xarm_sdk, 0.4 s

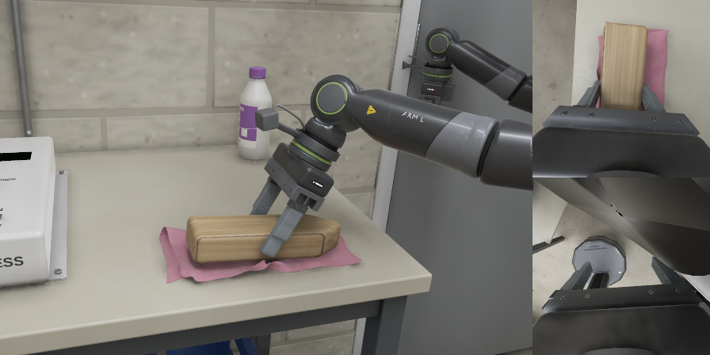R 325 -233 855, 0 0 -100, 0 -100 0, 110. L 417 487 856, 34 34 -88, 70 -72 -1, 70. Camera 129 1100 1207, 40 -84 -37, -89 -44 6
right.set_servo_cartesian([325.3, -233.3, 854.9, 179.9, 0.1, 0.0])
right.set_gripper_position(850)
left.set_servo_cartesian([417.3, 487.2, 856.3, -179.7, -28.8, 44.0])
left.set_gripper_position(540)

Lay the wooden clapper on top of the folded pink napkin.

right.set_servo_cartesian([325.2, -234.0, 854.8, 179.8, 0.2, 0.0])
left.set_servo_cartesian([419.0, 487.7, 850.5, -180.0, -25.0, 44.1])
left.set_gripper_position(463)
